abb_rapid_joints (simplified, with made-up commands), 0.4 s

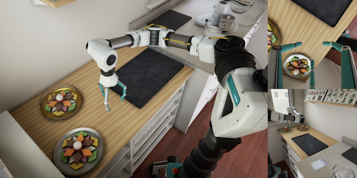R joints 71 42 -64 98 -104 104 86, 511 -155 160, 0 0 -100, -82 58 0, 89, tips 0 -51 199, 44 25 200, -44 26 200. Torso joints 437. Base. Camera 343 427 915, 6 -67 -74, -100 -10 0
MoveAbsJ [70.6,42.3,-64.1,97.6,-103.5,103.8,85.7], v10, fine, tool0;
g_MoveTo 89.3;
Set_thumb [0.0,-51.1,199.4];
Set_index [44.2,25.4,199.7];
Set_middle [-44.2,25.5,199.7];
Set_torso [436.8];
Set_base [0.0,0.0,0.0];

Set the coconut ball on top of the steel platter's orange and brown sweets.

Stop;
